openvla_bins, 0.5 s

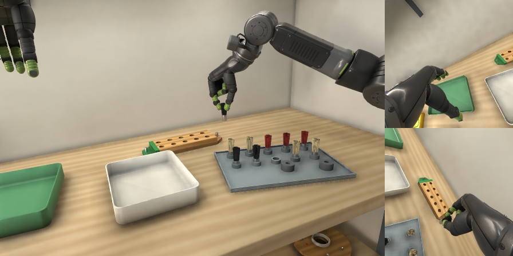R 85 -63 742, 8 94 33, -79 -15 60, 2, tips 16 35 124, 17 58 125, 7 45 63, -10 43 56, -22 42 51. L -276 -103 452, 7 94 33, 56 24 -79, 96, tips 15 12 123, 21 -106 124, 4 -106 125, -13 -107 122, -28 -104 102. Camera 322, -7 -94 -33

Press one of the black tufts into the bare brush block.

90 122 170 125 95 116 0 128 128 128 128 128 128 128 128 128 128 128 128 128 128 128 128 128 128 128 128 128 255 128 128 128 128 128 128 128 128 128 128 128 128 128 128 128
